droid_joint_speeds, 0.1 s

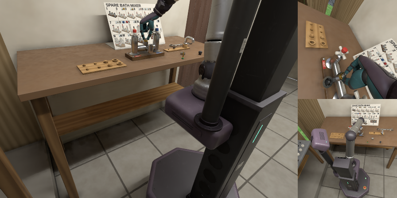R joints 28 16 19 92 31 54 -70, 546 0 951, 0 0 -100, 71 71 0, 2, tips 15 35 125, 16 59 126, 6 44 67, -10 41 60, -21 40 55. Torso joints 512. Base. Camera -276 549 1151, 69 -50 -53, -56 -83 5

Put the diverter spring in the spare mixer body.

[0.00, 0.00, 0.00, -0.02, -0.01, 0.01, 0.01, 0.98, -0.005, -0.025, 0.005, 0.000, 0.025, 0.005, 0.000, 0.000, 0.000, 0.000, 0.000, 0.000, 0.000, 0.000, 0.000, -0.001, 0.000, 0.000, 0.00]
